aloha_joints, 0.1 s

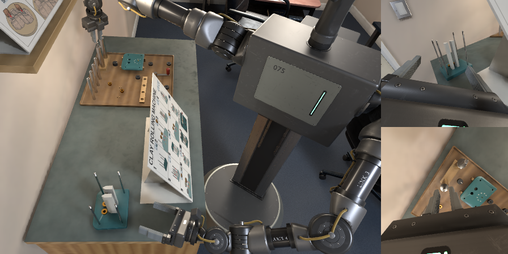R joints 139 75 85 39 58 34 57, 90 -937 188, -2 -19 -98, -99 11 0, 23. L joints 58 5 -98 62 18 17 -144, 600 -182 121, 29 -96 0, -83 -25 -50, 110. Torso joints 776. Base. Camera 808 41 920, -56 -31 -77, -56 83 7
[1.004, 0.080, -1.716, 1.088, 0.316, 0.298, -2.522, 1.00, 2.430, 1.311, 1.481, 0.679, 1.005, 0.601, 0.994, 0.21, 0.776, 0.000, 0.000, 0.000]

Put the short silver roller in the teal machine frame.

[1.004, 0.080, -1.716, 1.088, 0.316, 0.298, -2.522, 1.00, 2.421, 1.311, 1.488, 0.682, 1.003, 0.595, 0.992, 0.21, 0.776, 0.000, 0.000, 0.000]
